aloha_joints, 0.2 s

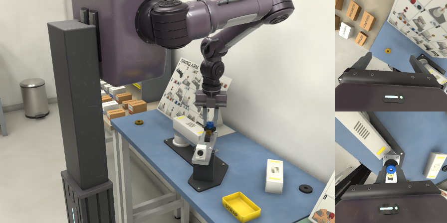R joints 99 17 -127 112 -55 -4 -46, 364 -59 185, 0 0 -100, 74 -68 0, 26. L joints 108 76 -123 97 -74 2 -47, 427 447 252, -1 0 -100, 40 -92 0, 110. Torso joints 920. Base. Camera -475 -977 772, 53 75 -40, 82 -58 -1
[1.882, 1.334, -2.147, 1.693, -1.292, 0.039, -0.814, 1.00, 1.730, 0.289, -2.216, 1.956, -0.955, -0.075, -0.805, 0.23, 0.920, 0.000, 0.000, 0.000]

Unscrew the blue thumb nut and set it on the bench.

[1.881, 1.334, -2.148, 1.695, -1.290, 0.038, -0.813, 1.00, 1.737, 0.288, -2.220, 1.959, -0.952, -0.070, -1.247, 0.00, 0.921, 0.000, 0.000, 0.000]
